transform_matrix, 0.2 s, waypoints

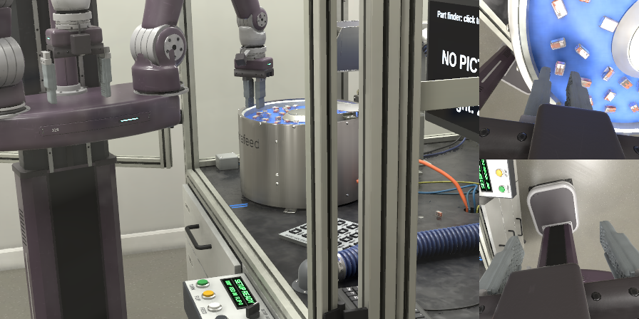R 336 -93 402, 0 0 -100, 0 -100 0, 94. L -38 499 247, 0 0 -100, 88 47 0, 22. Base. Camera 1789 -535 673, -85 46 -27, 48 88 -4
right matrix: 1.000 0.000 -0.001 0.336 0.000 -1.000 -0.001 -0.093 -0.001 0.001 -1.000 0.402; gripper: 0.094
left matrix: -0.472 0.882 0.000 -0.038 0.882 0.472 0.002 0.499 0.002 0.001 -1.000 0.247; gripper: 0.022
base: 0.000 0.000 0.000

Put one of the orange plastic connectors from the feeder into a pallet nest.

right matrix: 1.000 0.000 -0.001 0.336 0.000 -1.000 0.000 -0.093 -0.001 0.000 -1.000 0.402
left matrix: -0.462 0.887 0.008 -0.037 0.887 0.462 -0.002 0.499 -0.006 0.006 -1.000 0.232
base: 0.000 0.000 -0.001
